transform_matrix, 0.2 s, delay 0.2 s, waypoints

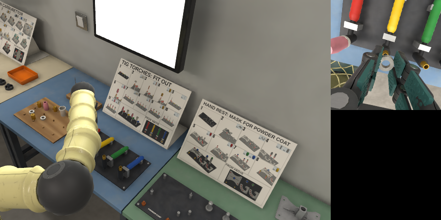R 564 -339 141, 0 0 -100, 0 -100 0, 21. Base. Camera 21 -1010 1026, 66 39 -64, 57 -81 10
matrix: 1.000 -0.001 -0.001 0.564 -0.001 -1.000 0.001 -0.339 -0.001 -0.001 -1.000 0.141; gripper: 0.021
base: 0.000 0.000 0.000

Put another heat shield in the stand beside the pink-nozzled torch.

matrix: 1.000 -0.002 0.002 0.564 -0.002 -1.000 0.001 -0.339 0.002 -0.001 -1.000 0.119; gripper: 0.018
